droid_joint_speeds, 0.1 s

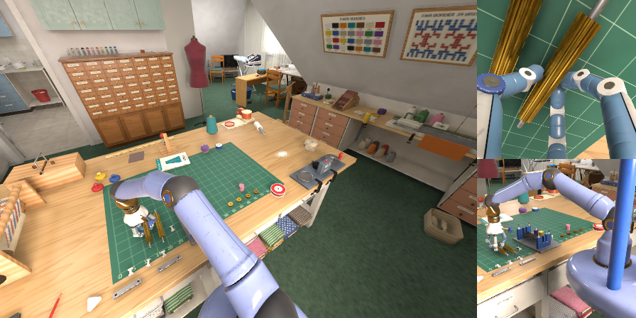R joints -9 62 28 62 -28 62 -53, 615 236 22, 0 0 -100, -1 100 0, 17, tips 0 -24 147, 10 7 144, -10 7 143. Torso joints 590. Camera 15 106 749, 68 -42 -60, -52 -85 0

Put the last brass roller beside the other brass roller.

[0.00, 0.02, -0.01, 0.02, -0.01, -0.04, 0.01, 0.99, 0.000, 0.000, 0.000, 0.000, 0.000, 0.000, 0.000, 0.000, 0.000, 0.000]
